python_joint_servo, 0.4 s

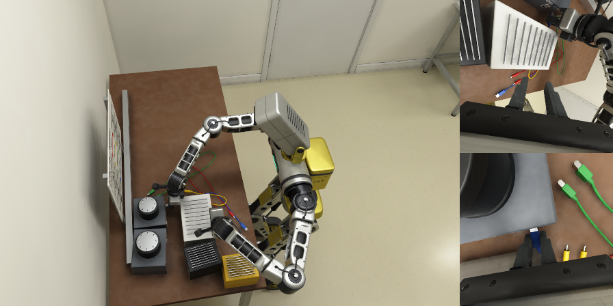R joints 91 3 -109 58 -87 69 -124, 565 -7 60, 17 0 -99, 0 -100 0, 14. L joints 90 70 -79 117 -62 67 -133, 397 168 237, 9 -64 -76, 1 -77 64, 30. Torso joints 407. Base. Camera 508 894 1704, -13 -57 -81, -99 16 5
right.servo_j([1.587, 0.055, -1.904, 1.020, -1.525, 1.200, -2.163])
right.gripper.move(0.014)
left.servo_j([1.575, 1.224, -1.381, 2.038, -1.074, 1.166, -2.321])
left.gripper.move(0.030)
torso.move(0.407)
base.move(0.000, 0.000, 0.000)

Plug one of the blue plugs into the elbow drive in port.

right.servo_j([1.569, 0.010, -1.901, 0.951, -1.521, 1.202, -2.183])
right.gripper.move(0.000)
left.servo_j([1.572, 1.223, -1.382, 2.033, -1.072, 1.167, -2.326])
